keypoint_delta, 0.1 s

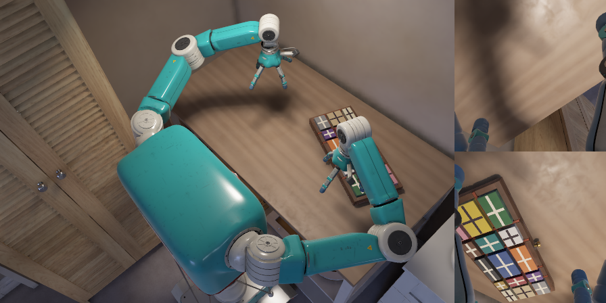R 227 1027 590, 0 100 0, -63 0 78, 126, tips 0 -73 123, 94 0 110, 0 72 123, -94 0 110. L 34 1001 1010, 0 100 0, 63 0 -78, 126, tips 0 73 123, 96 0 108, 0 -73 123, -96 0 108. Base. Camera 1261, -11 82 56, 99 13 0

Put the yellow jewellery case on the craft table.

R501501501488501506511501493t500512500i503500498m500488500r497500498 L500500500t500500500i500500500r500500500 B500500500
